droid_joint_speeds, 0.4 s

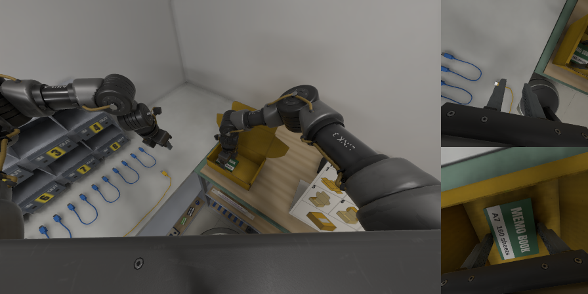R joints 81 -1 -123 73 -56 1 113, 517 -49 28, 0 0 -100, 81 -59 0, 83. L joints 93 39 -101 118 -73 -13 -38, 500 227 206, 21 -9 -97, -43 -90 0, 32. Torso joints 831. Base. Head -1 54. Camera 123 -1 716, 58 -1 -81, -2 -100 0

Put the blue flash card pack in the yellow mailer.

[0.05, 0.02, 0.03, 0.08, -0.04, 0.00, 0.04, 0.20, 0.00, 0.00, 0.00, 0.00, 0.00, 0.00, 0.00, 0.71, 0.000, 0.000, 0.000, 0.000, 0.00, 0.00]
